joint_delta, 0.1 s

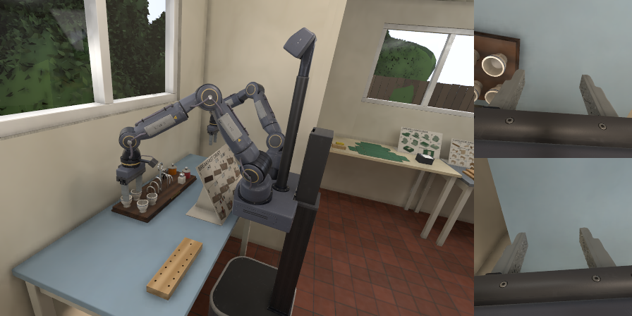R joints 6 38 -12 80 -14 58 -12, 534 -347 180, 0 0 -100, -8 100 0, 66. L joints -3 36 -50 82 14 60 -35, 462 471 204, 1 0 -100, -15 99 -1, 69. Torso joints 593. Base. Camera -164 1097 721, 31 -88 -37, -92 -37 11

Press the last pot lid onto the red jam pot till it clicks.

L500501499499501501504497 B500500500
